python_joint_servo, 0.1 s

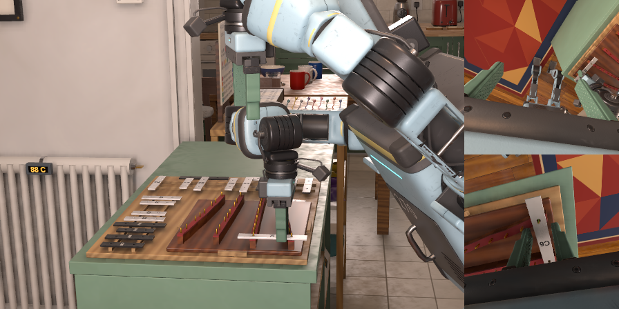R joints 121 29 -80 128 95 -98 -63, 364 -84 54, 0 0 -100, 31 95 0, 30. L joints 164 25 -89 76 -55 115 -121, 471 146 366, 0 0 -100, 0 -100 0, 110. Torso joints 326. Base. Camera 679 1368 600, -14 -96 -25, -99 16 -3
right.servo_j([2.112, 0.507, -1.392, 2.232, 1.660, -1.718, -1.099])
right.gripper.move(0.030)
left.servo_j([2.866, 0.440, -1.560, 1.332, -0.961, 2.010, -2.107])
left.gripper.move(0.110)
torso.move(0.326)
base.move(0.000, 0.000, 0.000)

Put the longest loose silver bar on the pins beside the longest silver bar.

right.servo_j([2.139, 0.506, -1.363, 2.224, 1.703, -1.737, -1.091])
